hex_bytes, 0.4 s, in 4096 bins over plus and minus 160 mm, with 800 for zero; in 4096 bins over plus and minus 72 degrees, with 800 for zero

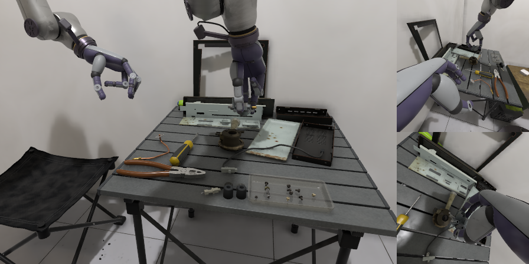R 108 211 621, -2 93 -36, 45 33 83, 41, tips 17 24 137, 25 82 138, 6 82 138, -11 28 70. L -219 195 700, 19 78 -59, -95 0 -30, 56, tips 16 -16 137, 26 -88 138, 5 -88 138, -11 -31 88. Camera 320, 0 40 91, 100 1 0

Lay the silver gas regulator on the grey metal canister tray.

6858EE7CC78F835975C0480080080080080080080080080080080080080080080080080080077F800800800800800800800800800800800800
